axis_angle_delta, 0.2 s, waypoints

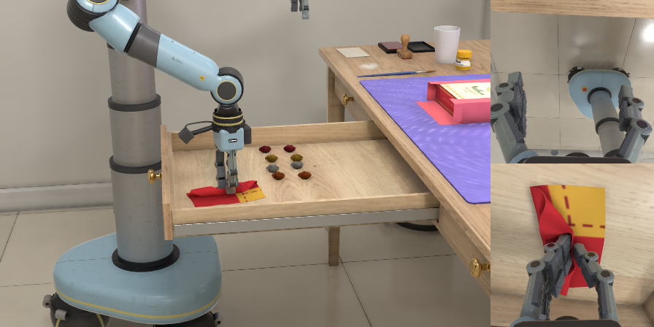R 212 -523 674, -1 0 -100, 19 -98 0, 2. L 501 241 896, 0 0 -100, 0 -100 0, 104. Camera 91 -2151 1355, 9 93 -36, 99 -10 -2

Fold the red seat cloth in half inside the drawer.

right position: 0.0 0.0 0.0; gripper: 0.1
left position: 0.0 0.0 0.0
